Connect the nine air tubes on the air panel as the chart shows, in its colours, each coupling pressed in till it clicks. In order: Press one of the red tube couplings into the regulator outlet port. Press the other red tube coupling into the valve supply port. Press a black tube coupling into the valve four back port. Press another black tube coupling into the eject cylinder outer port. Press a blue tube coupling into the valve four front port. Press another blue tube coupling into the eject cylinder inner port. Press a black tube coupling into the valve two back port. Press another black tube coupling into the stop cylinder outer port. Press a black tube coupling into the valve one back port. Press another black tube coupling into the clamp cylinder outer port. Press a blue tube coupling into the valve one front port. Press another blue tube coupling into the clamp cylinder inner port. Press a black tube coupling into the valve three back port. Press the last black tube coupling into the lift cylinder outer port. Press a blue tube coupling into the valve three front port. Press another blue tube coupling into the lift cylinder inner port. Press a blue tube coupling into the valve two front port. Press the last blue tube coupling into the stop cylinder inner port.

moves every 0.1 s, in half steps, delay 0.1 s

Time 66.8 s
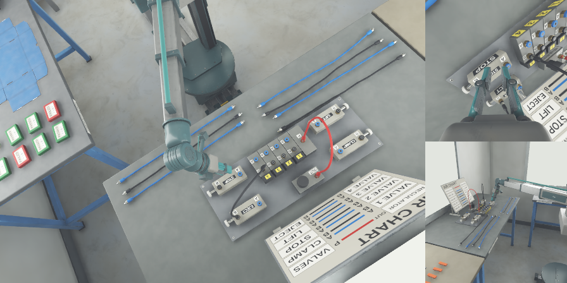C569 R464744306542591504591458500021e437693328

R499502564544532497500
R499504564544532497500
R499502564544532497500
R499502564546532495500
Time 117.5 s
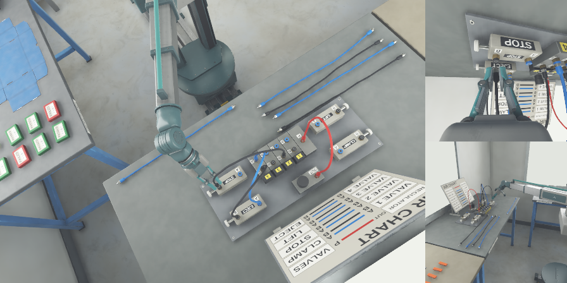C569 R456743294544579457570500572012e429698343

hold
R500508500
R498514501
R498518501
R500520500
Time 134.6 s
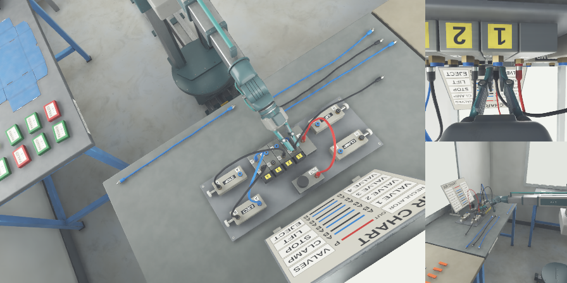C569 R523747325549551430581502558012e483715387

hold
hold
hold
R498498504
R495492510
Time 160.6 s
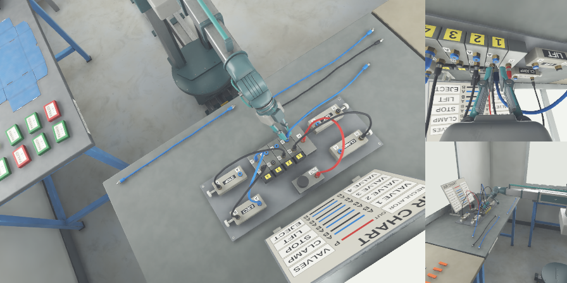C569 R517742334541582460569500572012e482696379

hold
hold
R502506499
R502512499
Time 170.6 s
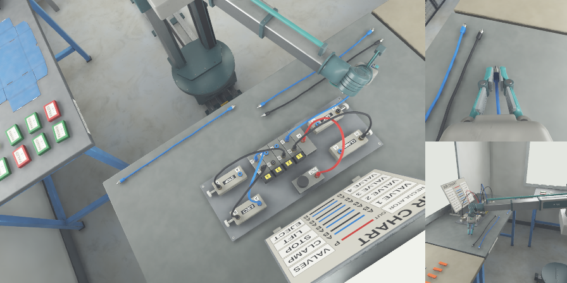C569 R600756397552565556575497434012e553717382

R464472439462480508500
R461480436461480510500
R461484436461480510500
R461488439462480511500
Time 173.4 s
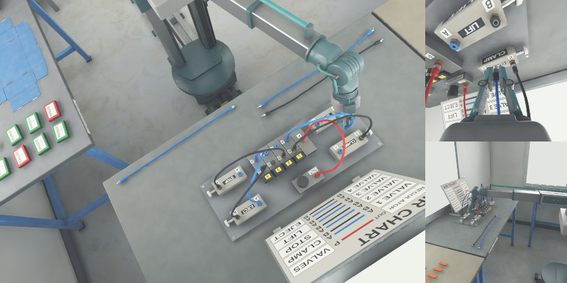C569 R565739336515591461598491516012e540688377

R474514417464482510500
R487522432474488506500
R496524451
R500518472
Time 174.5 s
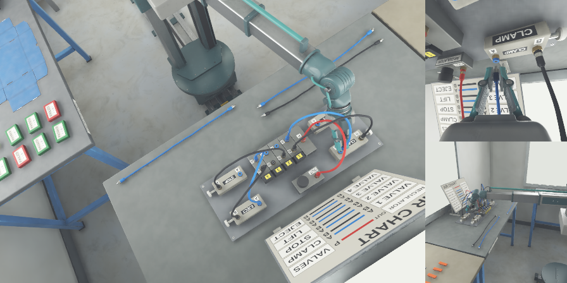C569 R561742321515582445596500526012e536696371

hold
R500506500
R500514500
R500518500
R500520500
R502522499
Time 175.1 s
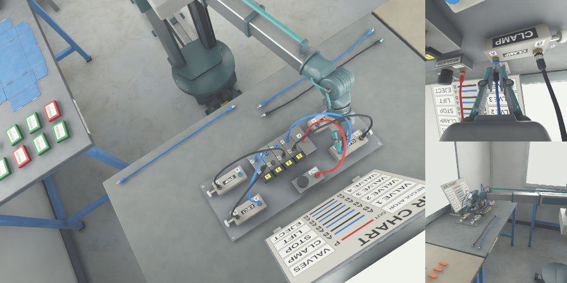C569 R561744321515582445596500526012e536697371

R502526499
R502528499
R502530496
R502528496
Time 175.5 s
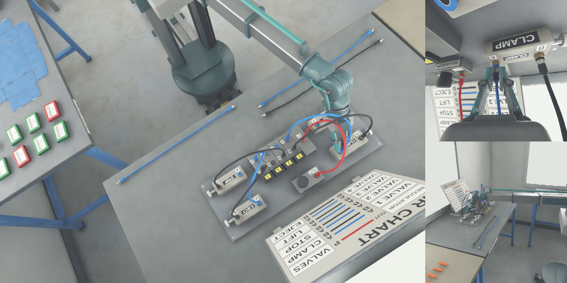C569 R561746321515581444596500526012e537700371

hold
R502510499
R502502499
R500500500
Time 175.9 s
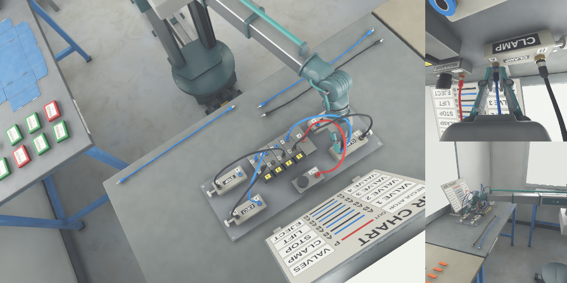C569 R561747321515581444596500526012e536701372

R501496502
hold
hold
hold
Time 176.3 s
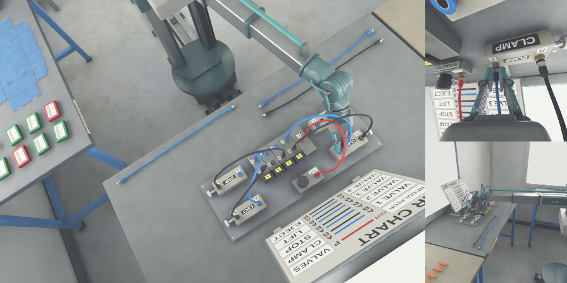C569 R561747321515582445596500526012e536700371

hold
R500496500500498500514
R500496500500498500509
hold
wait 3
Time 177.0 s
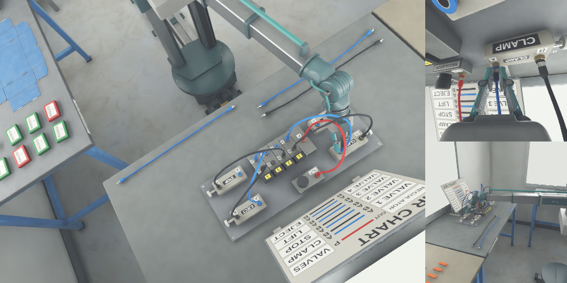C569 R561747321515582445596500527012e537700371

hold
hold
R498500507
R496494514
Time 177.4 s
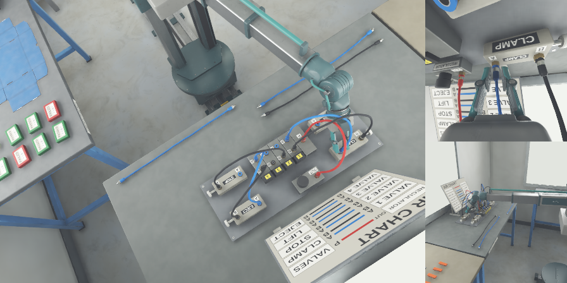C569 R561747321515582445596500527021e536700371

R489484530501496504500
R480474548503492510500
R471470561507482518500
R465474567511474525500
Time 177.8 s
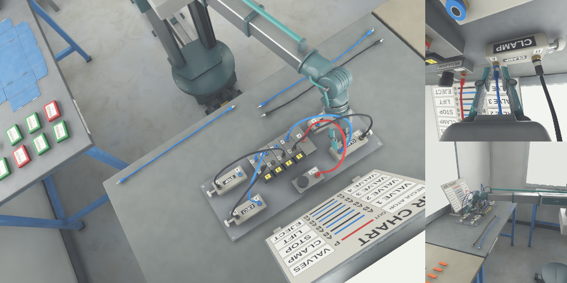C569 R560745324515582445596502529021e535698374

R462484561513468531500
R462492551516466534500
R462500542517464535500
R464504538518464537500
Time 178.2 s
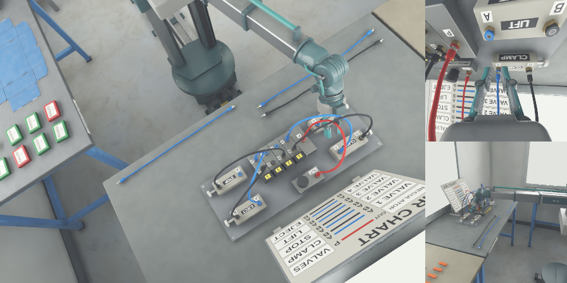C569 R554742334510587452589513543021e532693380

R464504535518464537500
R466504534517464538500
R464504535515464537500
R464504535515462537500
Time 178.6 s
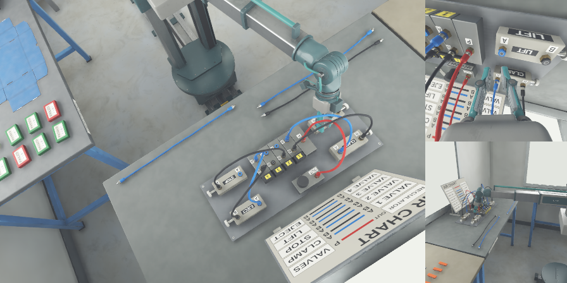C569 R549742340501592461576525561021e532691380

R462504535517464535500
R462504535518464537500
R461504538518464537500
R461504538518464537500
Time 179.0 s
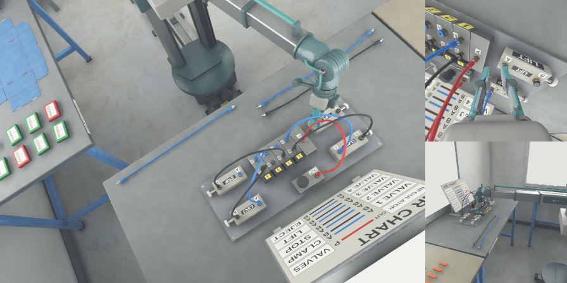C569 R543743345490594468556532576021e532690382

R461502538517464535500
R461502538517464535500
R461504538517462535500
R461504538518462537500
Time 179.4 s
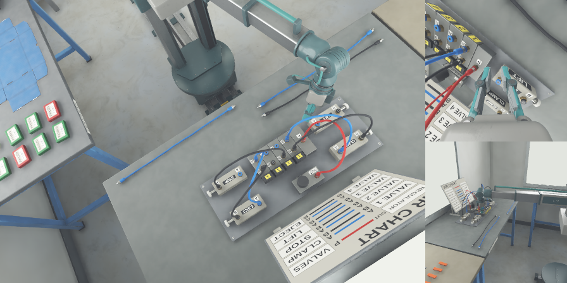C569 R537743351477594473534533588021e533691384

R461506538518462537500
R461506538518464537500
R461506538518464537500
R462506535518464537500
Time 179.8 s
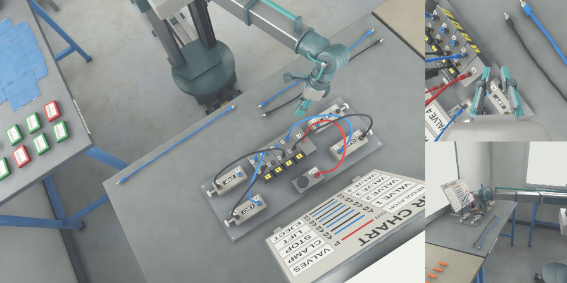C569 R531744357464590476509529595021e534693388

R462506535517464535500
R462508535517464535500
R462510535517464535500
R460514534518464537500
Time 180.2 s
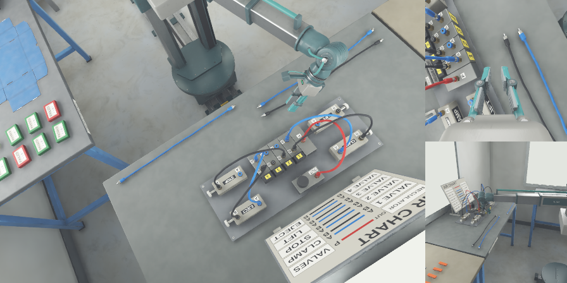C569 R525745362452584476485520597021e535697394

R461520531517466535500
R461526525516470531500
R467528520512476524500
R473532512509484516500
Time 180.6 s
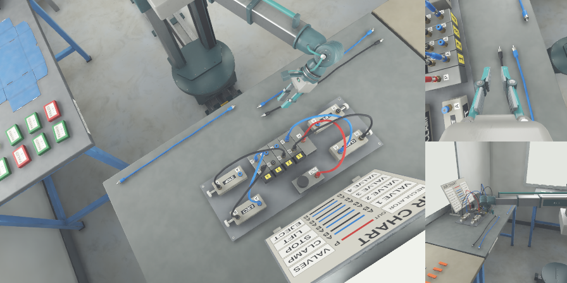C569 R519748367442577473465506593021e534703400

R483526504
R491518502501496504500
hold
hold
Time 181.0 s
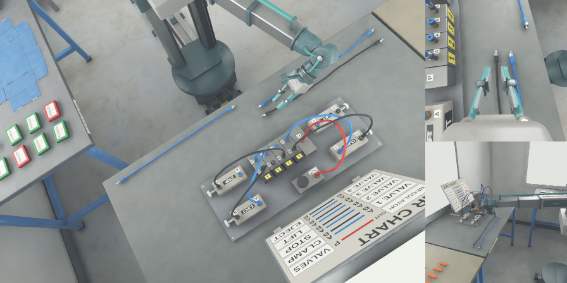C569 R516752368438573471458500591021e533709402

hold
hold
R493502498
R485504494
R470510486
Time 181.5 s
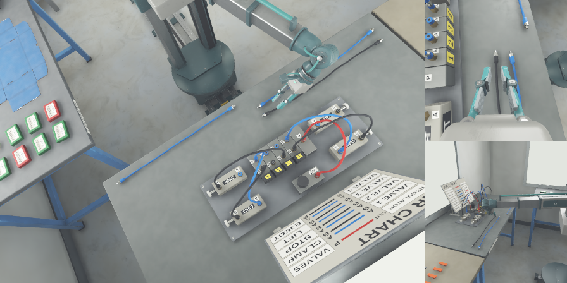C569 R515752368438573471458500591021e532709402

R456516479
R450526475
R448532476
R460534481
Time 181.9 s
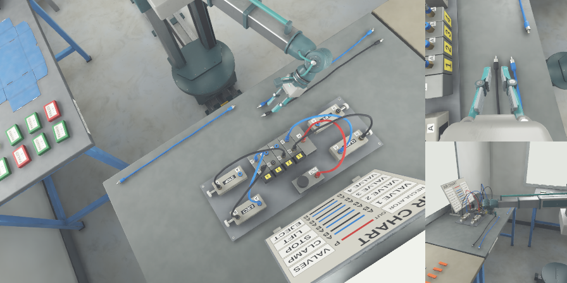C569 R510754366438573471458500591021e528711400

R471534488
R484530493
R492524496
R496514498
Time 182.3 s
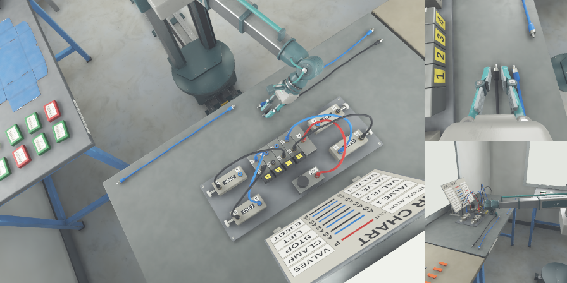C569 R504760363438573471458500591021e523716398

hold
hold
R499504498501500502480
hold
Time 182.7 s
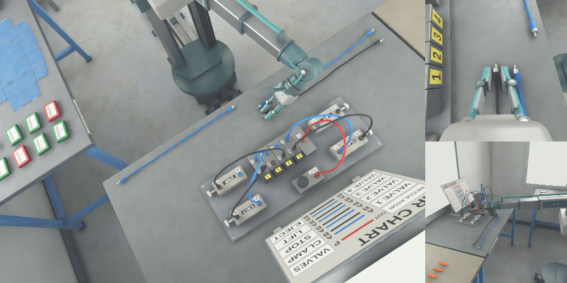C569 R504761363438573471458500591021e522717398

hold
hold
hold
hold
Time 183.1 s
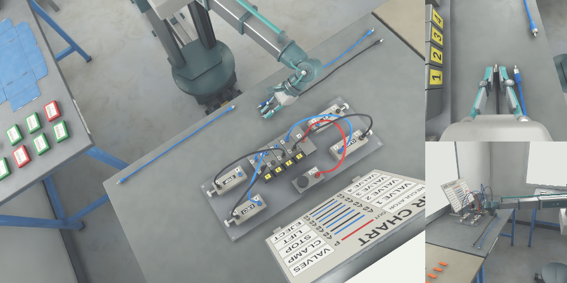C569 R504761363438573471458500591012e523717397

R500498500
R500488500500500497500
R499474496498504494500
R499456490494510487500
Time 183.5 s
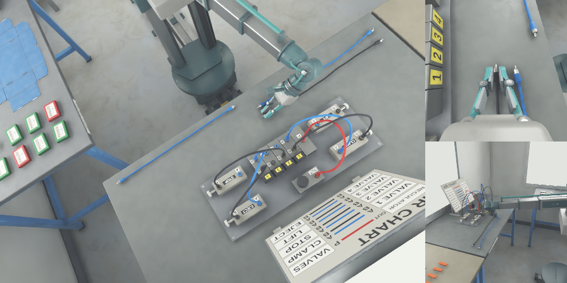C569 R504761363438573471458500591012e523717397

R500450482490516479500
R499452474488522471500
R498462467486526465500
R499472464485528463500
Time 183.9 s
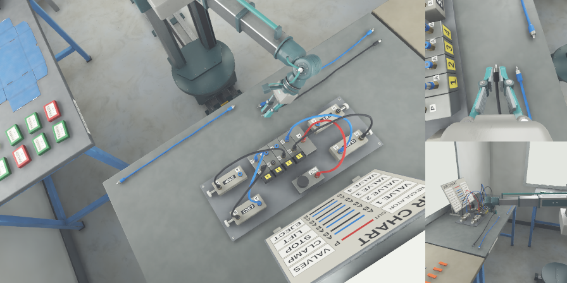C569 R504753360444578473466509594012e520709395

R499480464483530462500
R499484464485528463500
R498488473487524469500
R500492482
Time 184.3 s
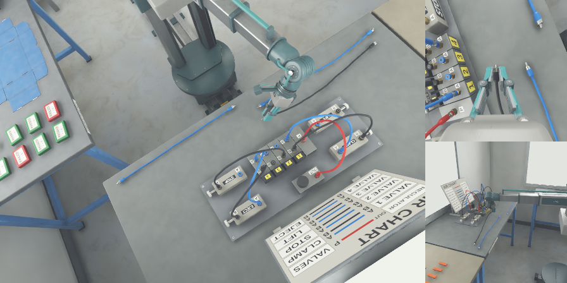C569 R504750355456586474484521596012e514701390

hold
hold
hold
hold
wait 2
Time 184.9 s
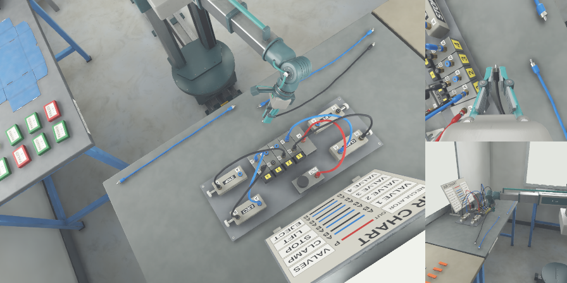C569 R504749353461588473490525596012e511699388

R499498493497508490500
R499494483490516479500
R498490473487524469500
R498488467485528463500
R500488466483530462500
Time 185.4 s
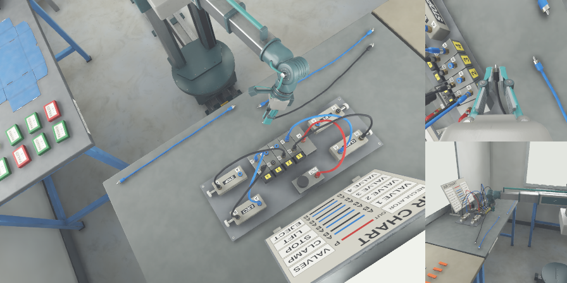C569 R504749351466590473498528596012e508698387

R502488465482532460500
R502486465482532460500
R502486465482532460500
R500486466484530459500
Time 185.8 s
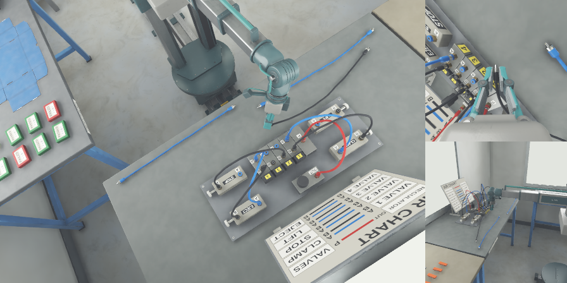C569 R504747346480593469520535591012e501695384

R500488466482530460500
R499486464484530459500
R500486466482532460500
R499484464484532459500
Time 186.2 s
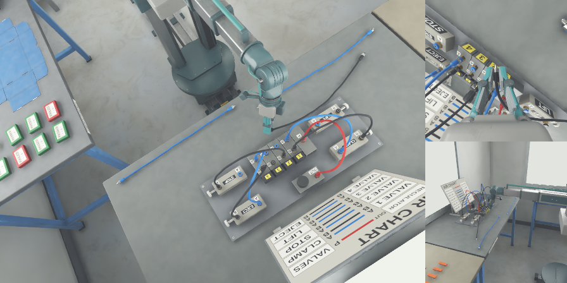C569 R504745340494593463542536583012e494693383

R499484464482532460500
R497484463484530459500
R499484462485530460500
R497484463485530460500
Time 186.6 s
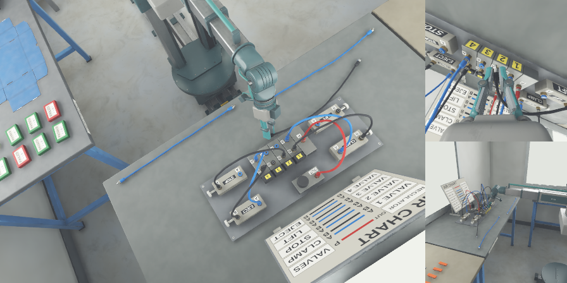C569 R504743335507589455563531571012e488693382

R499482462485532460500
R496482461484532459500
R496484459484532459500
R497488456484530459500
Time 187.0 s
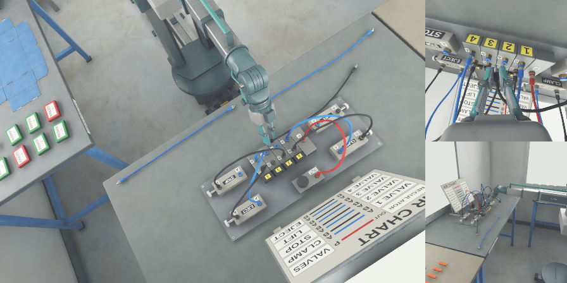C569 R504740329517582446579521557012e483694382

R500494450485530460500
R504506446486526465500
R508516444488522471500
R508524451490516479500
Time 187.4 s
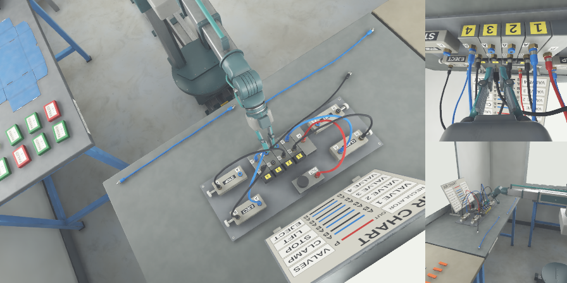C569 R504739322524573436590507542012e479697380

R507526462
hold
R502510490
hold
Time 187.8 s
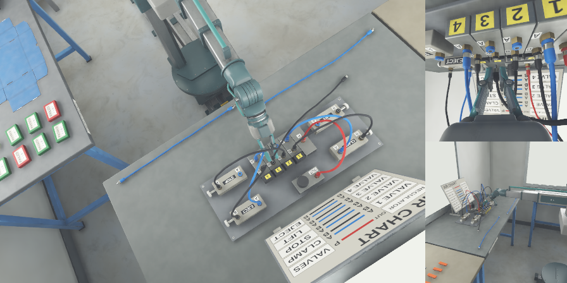C569 R505742315526568432593500536012e479703376

hold
hold
hold
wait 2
R500506500
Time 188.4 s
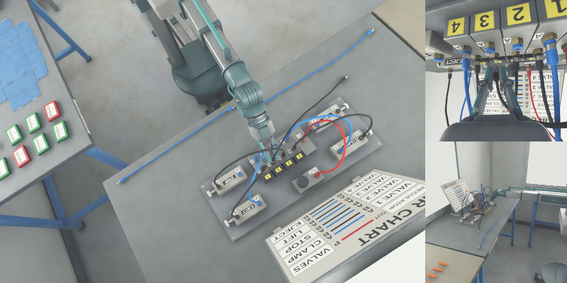C569 R505743315526568432593500536012e480703376

R502512499
R502518499
R502520499
R500522500
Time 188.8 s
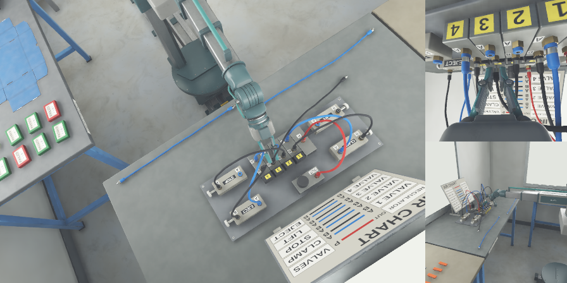C569 R505745315526568432593500536012e480705376

R500522497
R500526497
R502528496
R502526496503500500500
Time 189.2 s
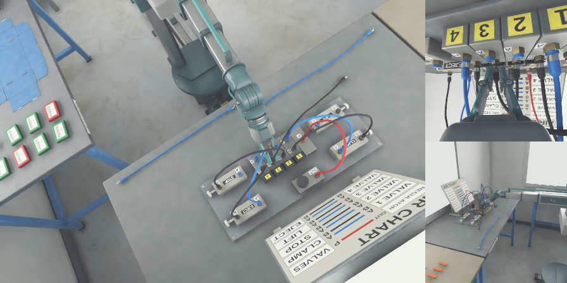C569 R505747315526567431593500536012e480707376

hold
R502510499
R500502500
R500500500
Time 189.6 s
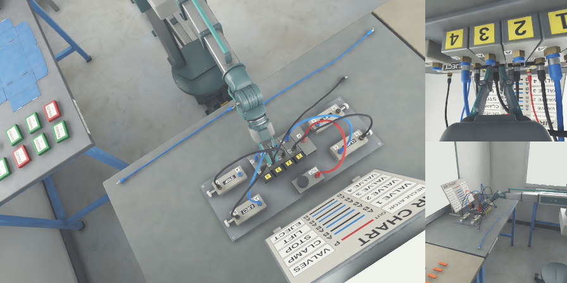C569 R505748315526567431593500536012e480708376

R500498500
hold
hold
hold
hold
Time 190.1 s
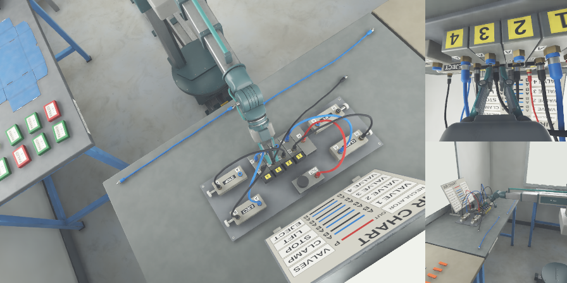C569 R505748314526568432593500536012e480707376

R500496503
hold
hold
R500496503500500500514
R498496501500500500509
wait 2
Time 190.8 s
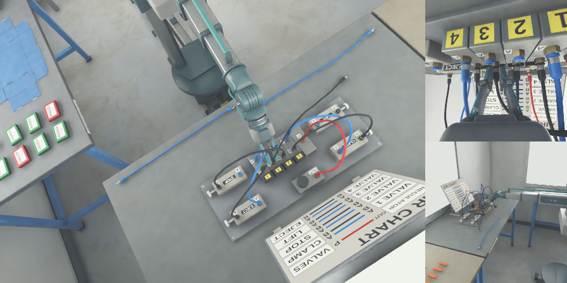C569 R505747314526568432593500536015e480707376

R500500500
hold
R500498506
R498492513
R496484532504502499500
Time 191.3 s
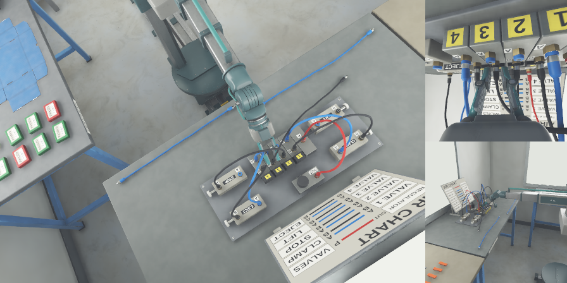C569 R505747315526568432593500536021e480707376

R497474555513506497500
R502470577522510495500
R512474589533516493500
R522484591542518491500
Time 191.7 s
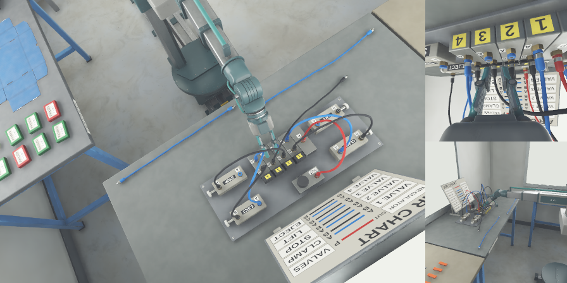C569 R505744321525571435594497533021e479703381

R532494588548520491500
R537500581549520490500
R543504576550522491500
R548504572550522491500
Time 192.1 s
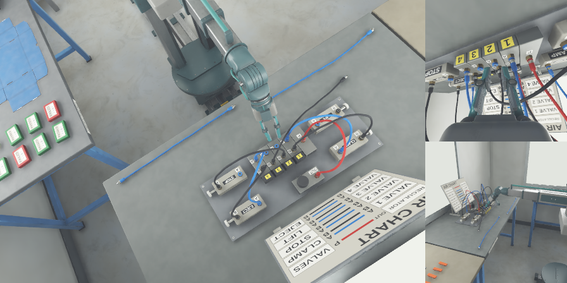C569 R508742335523583450597486522021e483695386

R552506571550522491500
R555504571550522491500
R559504570549522490500
R564502569549522490500
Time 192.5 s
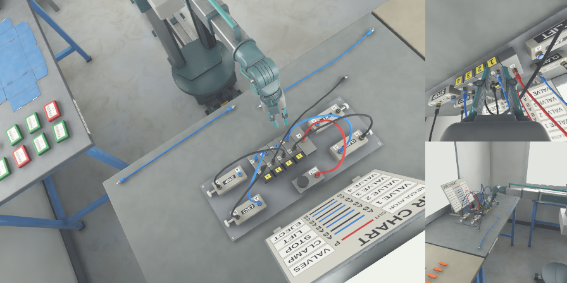C569 R516743346522593470597478506021e490691385

R567502569549522490500
R571502568550520491500
R577502569550520491500
R577502566550520491500
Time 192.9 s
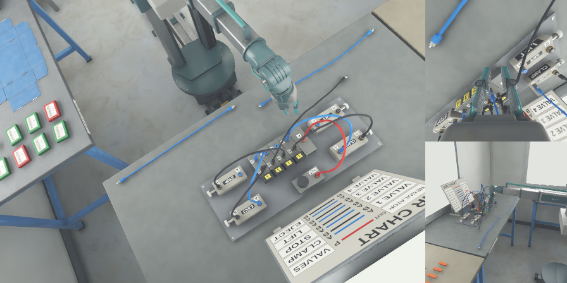C569 R526743357525597492596474488021e498690383

R576502562550522491500
R573502559552522490500
R572502554552520490500
R570504548552520490500
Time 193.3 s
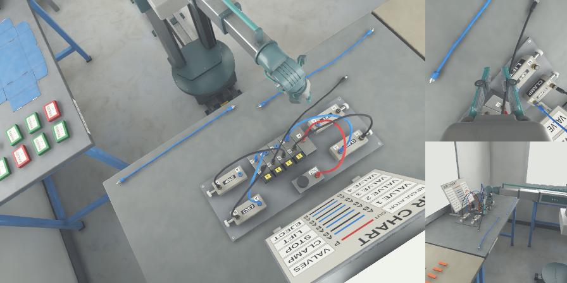C569 R537744367529594515592476470021e507691379

R569506544550520491500
R566508541550520491500
R565508537550518491500
R562510534550518491500
